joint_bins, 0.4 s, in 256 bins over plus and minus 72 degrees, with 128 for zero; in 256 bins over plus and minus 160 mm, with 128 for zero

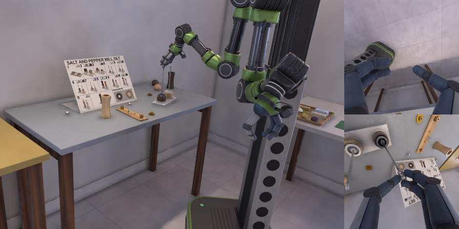R joints 29 -2 128 -18 -101 -89, 463 -409 254, 55 13 -83, 35 86 37, 1, tips 0 -10 145, 12 13 148, -12 5 145. L joints 94 -7 131 36 -101 130, 120 552 233, 0 0 -100, 87 50 0, 42, tips 0 30 129, 12 -29 131, -12 -29 131. Torso joints 732. Base. Camera 418 1408 605, -2 -94 -35, -100 -1 9

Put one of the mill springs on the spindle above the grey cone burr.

128 127 126 128 131 129 0 128 128 128 128 127 127 128 128 128 128 128 128 128 128 128 84 128 128 128 128 128 128 128 128 128 128 128 128 128
